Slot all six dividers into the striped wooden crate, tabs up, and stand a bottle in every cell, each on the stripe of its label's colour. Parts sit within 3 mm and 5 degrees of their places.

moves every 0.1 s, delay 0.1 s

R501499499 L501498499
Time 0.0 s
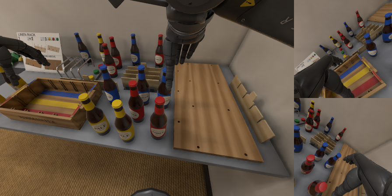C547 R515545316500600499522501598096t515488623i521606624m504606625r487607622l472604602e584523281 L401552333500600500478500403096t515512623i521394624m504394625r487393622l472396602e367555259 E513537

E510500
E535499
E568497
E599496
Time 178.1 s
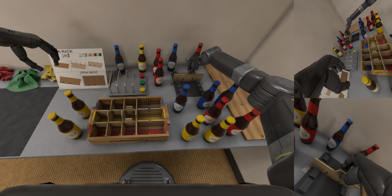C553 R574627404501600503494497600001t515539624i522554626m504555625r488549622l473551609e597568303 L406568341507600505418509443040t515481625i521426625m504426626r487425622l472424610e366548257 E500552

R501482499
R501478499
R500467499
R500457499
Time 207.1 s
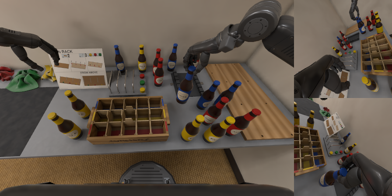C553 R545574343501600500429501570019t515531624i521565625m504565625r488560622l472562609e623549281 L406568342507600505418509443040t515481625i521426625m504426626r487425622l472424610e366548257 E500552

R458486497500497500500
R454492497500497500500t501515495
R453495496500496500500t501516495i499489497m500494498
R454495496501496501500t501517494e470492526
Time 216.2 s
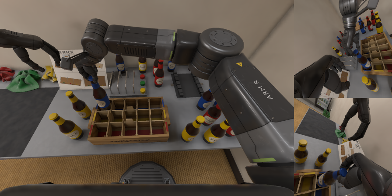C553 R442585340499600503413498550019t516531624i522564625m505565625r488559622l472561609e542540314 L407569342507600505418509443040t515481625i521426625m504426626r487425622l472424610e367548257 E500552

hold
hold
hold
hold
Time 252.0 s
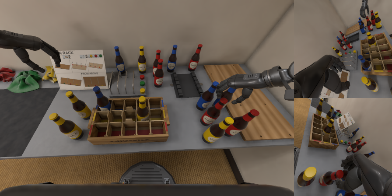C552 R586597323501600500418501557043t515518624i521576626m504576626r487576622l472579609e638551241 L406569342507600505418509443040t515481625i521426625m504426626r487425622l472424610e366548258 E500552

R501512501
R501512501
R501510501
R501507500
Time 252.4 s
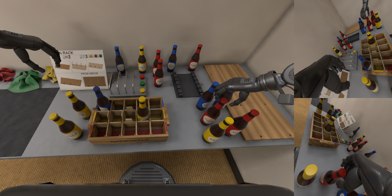C552 R586602324501600500418501557043t515518624i521576626m504576626r487576622l472579609e638551241 L406569342507600505418509443040t515481625i521426625m504426626r487425622l472424610e365548258 E500552

hold
R500501500
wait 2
Rt500501500i500499500m500499500r500497500l500496500
Rt500506499i500496499m500498499
R500499501t500502500m500497499
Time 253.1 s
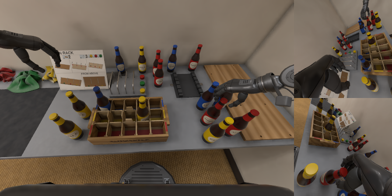C552 R586604324501600501418501557043t515518624i521576626m504576626r487576622l472578609e638551241 L406569342507600505418509443040t515481625i521426625m504426626r487425622l472424610e366548258 E500552

Rt500503500m500498500
Rt500508499i500496500m500497500
Rt500501500i500501500m500501500
Rt500505500i500498500m500498500r500495500l501495500
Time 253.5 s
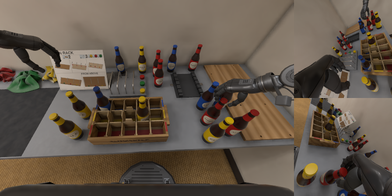C552 R586604324501600501418501557035t515523624i521571625m504573625r487573622l472575609e638551242 L406569342507600505418509443040t515481625i521426625m504426626r487425622l472424610e365548258 E500552

Rt500498501m500498500r500497500l501497500
Rt500502500i500497500m500496500r500495500l500494500
Rt500503500i500497500m500495500r500495500l500495500
Ri500497500m500495500r500495500l500495500
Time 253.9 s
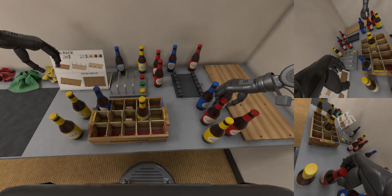C552 R586604324501600501418501557030t515525624i521569625m504571625r487570622l473571609e638551242 L406569342507600505418509443040t515481625i521426625m504426626r487425622l472424610e365548258 E500552

R500500500i500497500m500495500r500494500l500495500
Rt499503500i500497500m500495500r500494500l500496500
Ri500497500m500495500r500494500l500496500
Rt500499500i500501500m500499500r500499500l500499500
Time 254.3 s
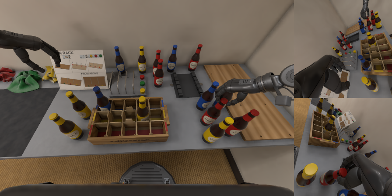C552 R586604324501600501418500557023t515528624i521566625m504566625r487562622l472564609e638551242 L406569342507600505418509443040t515481625i521426625m504426626r487425622l472424610e366548258 E500552

Rt501506498i500498499m500499499
Rt501513496i500495498m500497498
Rt501516495i500492498m500496498
Rt501511497i500494499
Rt500508498
hold
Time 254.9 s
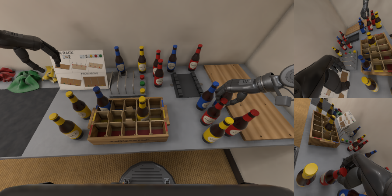C552 R586604324501600501418500557020t515531623i521566625m504565625r487561622l472563609e638551242 L406569342507600505418509443040t515481625i521426625m504426626r487425622l472424610e366548258 E500552

hold
R500496500i499495499
R500492499
R500484500t501509498i499494499
R500476500t501511497i500493498
R499468500t501512497i500492498m501495499
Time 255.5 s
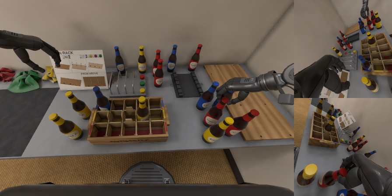C552 R586601324501600500418501557020t516531624i521566625m503565625r487561622l472563609e637551241 L406569342507600505418509443040t515481625i521426625m504426626r487425622l472424610e365548257 E500552

R499461499t501513496
R499459500t501514496i499491497m501494498r500498500l500498500
R500459500t501515496i499490497
R499460500
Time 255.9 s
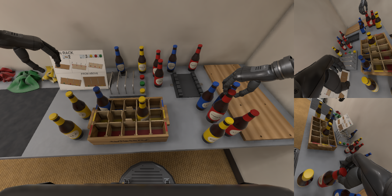C552 R586587324501600501418500557019t516531624i521565625m504565625r487560622l472562609e637550242 L406569342507600505418509443040t515481625i521426625m504426626r487425622l472424610e365548257 E500552

R497461499
R491463497500499500500
R482465494500497500500
R471473490500495500500
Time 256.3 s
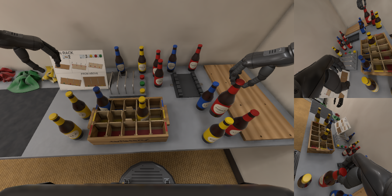C552 R585574323501600501418500557019t516531624i521565625m504564625r487559622l472561609e637549245 L406569342507600505418509443040t515481625i521426625m504426626r487425622l472424610e365548257 E500552

R462482487500493500500
R456489485499491500500
R454493484499491500500e495492519 Le499500500
R454495484500492500500
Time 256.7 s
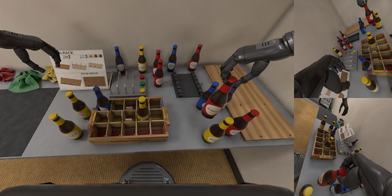C552 R571566319501600501413501549019t516531624i521565625m504564625r487559622l472561609e636548252 L406569342507600505418509443040t515481625i521426625m504426626r487425622l472424610e365548257 E500552

R455495484500492500500
R455495485500491501500
R455495486500491501500e488491529
R455496486500492501500
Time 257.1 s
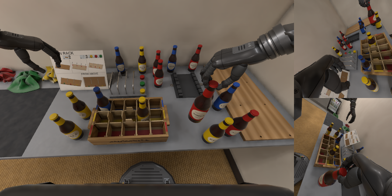C552 R551566312501600501407501537019t516531624i521565625m504564625r487559622l472561609e633546262 L406570342507600505418509443040t515481625i521426625m504426626r487425622l472424610e366549258 E500552

R455496486500493500500
R455495488500494500500
R454495490500495500500
R454496491500496501500e474487536
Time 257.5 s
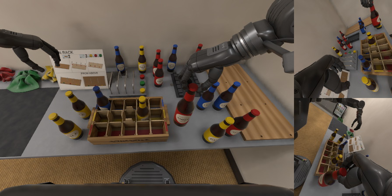C553 R533564307501600501404501529019t516531624i521565625m504564625r487559622l472561609e627541275 L406569342507600505418509443040t515481625i521426625m504426626r487425622l472424610e366549258 E500552

R455496491500496501500
R455496490500496501500
R455496491500496500500e465483532
R454497492500496500500
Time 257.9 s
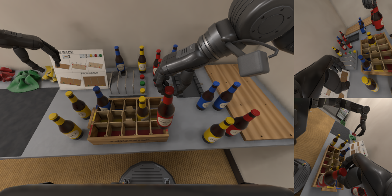C553 R515563304501600500403501523019t516531624i521565625m504564625r487559622l472561609e615536289 L406569342507600505418509443040t515481625i521426625m504426626r487425622l472424610e366549257 E500552

R454497493500496500500
R454498494501496501500
R455498495501496501500
R455499497501496501500e457490520
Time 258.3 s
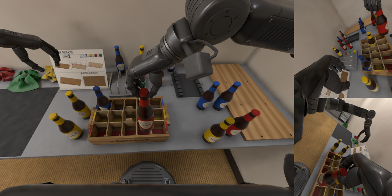C553 R497563302501600501402501518019t516531624i521565625m504564625r487559622l472561609e599530301 L406569342507600505418509443040t515481625i521426625m504426626r487425622l472424610e366549257 E500552

R455499498501496501500 Le500497499
R455501500501497502500
R454501501502497502500
R455503502501497501500
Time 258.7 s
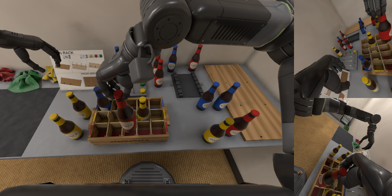C552 R478565302500600502401500513019t516531624i521565625m504564625r487559622l472561609e582527308 L406570342507600505418509443040t515481625i521426625m504426626r487425622l472424610e366549257 E500552

R454501502502496501500
R454501501502496501500
R454501501502496502500
R455502501501496502500e455502501
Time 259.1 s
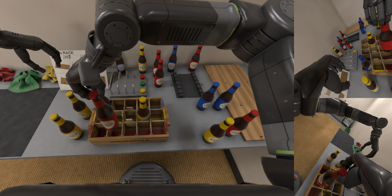C553 R459567303500600504400499507019t516531624i521565625m504564625r487559622l472561609e563527312 L406570342507600505418509443040t515481625i521426625m504426626r487425622l472424610e366549257 E500552

R458504501501497502500e459497497
R470507500501498501500e471493495
R485509500e484494496
R497510500
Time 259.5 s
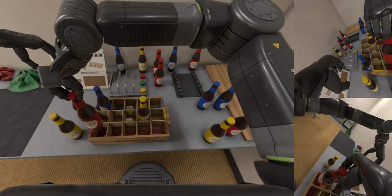C553 R445569303498600504400498504019t516531624i521565625m504564625r487559622l472561609e549525312 L407569342507600505418509443040t515481625i521426625m504426626r487425622l472424610e367548257 E500552

R502510500
R502511499
R502511499
R501512498
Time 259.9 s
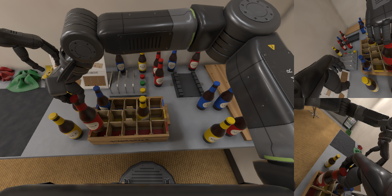C553 R444574304498600505400498504019t516531624i521565625m504564625r487559622l472561609e547526312 L407568342507600505418509443040t515481625i521426625m504426626r487425622l472424610e366548258 E500552

R500510498
R501508498
R502505499e498501500
R502502499
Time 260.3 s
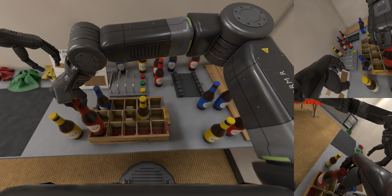C553 R444578304498600504400498504019t516531624i521565625m504564625r487559622l472561609e547529313 L407569342507600505418509443040t515481625i521426625m504426626r487425622l472424610e367548257 E500552

hold
hold
hold
R501497499
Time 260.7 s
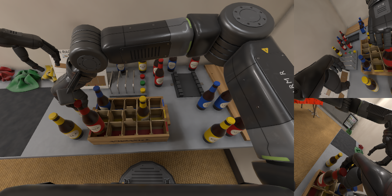C553 R444580304498600505400498504019t516531624i521565625m504564625r487559622l472561609e547529313 L407569342507600505418509443040t515481625i521426625m504426626r487425622l472424610e367548257 E500552

hold
hold
hold
hold
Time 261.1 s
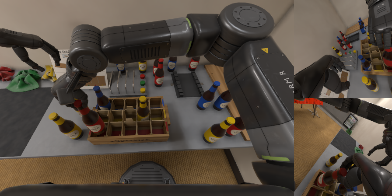C553 R444580304498600505400498504019t516531624i521565625m504564625r487559622l472561609e547529313 L407569342507600505418509443040t515481625i521426625m504426626r487425622l472424610e367548258 E500552

hold
R501499499
R501501499
R500503499
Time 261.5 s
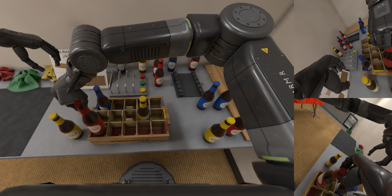C553 R444580304498600505400498504019t516531624i521565625m504564625r487559622l472561609e547529313 L407569342507600505418509443040t515481625i521426625m504426626r487425622l472424610e367548258 E500552

R500502499
R500500499
hold
R501498498
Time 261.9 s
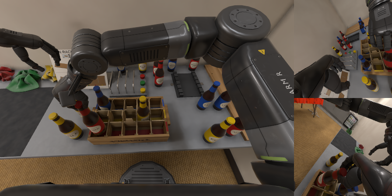C553 R443582304498600505400498504019t516531624i521565625m504564625r487559622l472561609e547530313 L407569342507600505418509443040t515481625i521426625m504426626r487425622l472424610e367548257 E500552

hold
hold
hold
hold
